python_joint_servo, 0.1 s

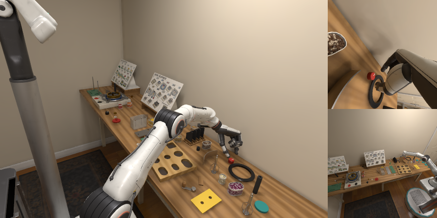R joints -20 55 57 -72 64 25, 851 105 67, -4 -54 -84, 99 -11 2, 27, tips 21 33 177, 22 100 178, 9 62 103, -14 57 94, -30 55 84. Torso joints 530. Base. Camera -27 -384 748, 53 74 -41, 82 -56 5
arm.servo_j([-0.347, 0.958, 0.990, -1.251, 1.120, 0.445])
arm.gripper.move(0.027)
arm.move_thumb(0.021, 0.033, 0.177)
arm.move_index(0.022, 0.100, 0.178)
arm.move_middle(0.009, 0.062, 0.103)
arm.move_ring(-0.014, 0.057, 0.094)
arm.move_little(-0.030, 0.055, 0.084)
torso.move(0.530)
base.move(0.000, 0.000, 0.000)

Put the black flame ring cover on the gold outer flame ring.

arm.servo_j([-0.327, 0.927, 1.021, -1.195, 1.093, 0.512])
arm.gripper.move(0.026)
arm.move_thumb(0.021, 0.034, 0.177)
arm.move_index(0.021, 0.100, 0.178)
arm.move_middle(0.009, 0.062, 0.106)
arm.move_little(-0.030, 0.056, 0.084)
